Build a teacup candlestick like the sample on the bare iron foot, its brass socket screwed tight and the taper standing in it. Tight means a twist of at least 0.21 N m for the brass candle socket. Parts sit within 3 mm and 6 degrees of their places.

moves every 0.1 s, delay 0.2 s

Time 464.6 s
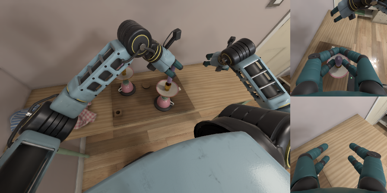C556 R591592368528571565592500461050t518467631i519533631m481533631r481467631e610581270 L528572335565569533545500411000t519506628i519495627m481486631r481514631e437568276

L498504499
L498510499
L498514499
L499517499
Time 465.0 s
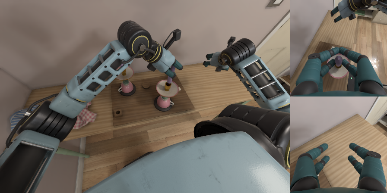C556 R592592368528571565592500461050t518467631i519533631m481533631r481467631e610581270 L528572335565568533545500411000t519506628i519495627m481486631r481514631e437568276

L499518498
L500518498
L499513498t500499499i500504497m500515493r500485493
L499508499t500512502i500488502m500498498r500502498
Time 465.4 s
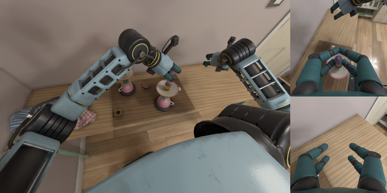C556 R592592368528571565592500461050t518467631i519533631m481533631r481467631e610581270 L528577335565568533545500411000t519506628i519495627m481486631r481514631e436570275

Lt500521503i500477504m500487500r500513500
Lt500521503i500477504m500485501r500515501
Lm500485501r500515501
Lm500493501r500507501
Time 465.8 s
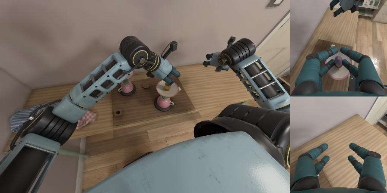C556 R592592368528571565592500461050t518467631i519533631m481533631r481467631e610581270 L528581335565568533545500411012t519516629i519487628m481483630r481517630e435572274

hold
hold
L493492495
L486484492
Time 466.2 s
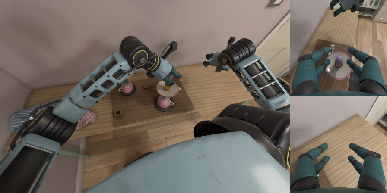C556 R592592368528571565592500461050t518467631i519533631m481533631r481467631e610581270 L528581335565568533545500411041t519529631i519472631m481470631r481530631e435572274

L475475486
L467471482
L463473480
L464478481t500506500i500494500m500494500r500506500e474502492
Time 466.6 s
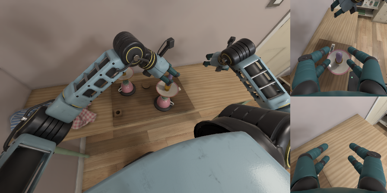C556 R591592368528571565592500461050t518467631i519533631m481533631r481467631e610581269 L523576333565568533545500411042t519529631i519471631m481470631r481530631e432571274

L469484483499501500500t500518500i500482500m500482500r500518500
L476490487t500518500i500481500m500482500r500518500
L485495491
Li500493500
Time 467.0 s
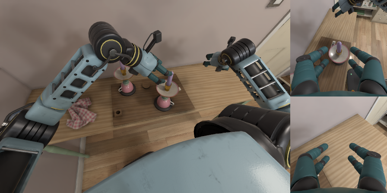C556 R592592368528571565592500461050t518467631i519533631m481533631r481467631e610581270 L513569328565568533545500411061t519540631i519463631m481462632r481538632e424571272

hold
hold
hold
hold
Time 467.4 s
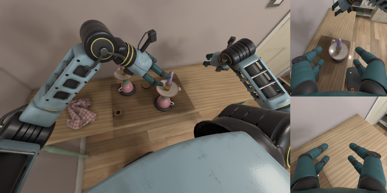C556 R592592368528571565592500461050t518467631i519533631m481533631r481467631e610581270 L510569326565568532545500410080t519548631i519452631m481452631r481548631e421572271

hold
hold
hold
hold
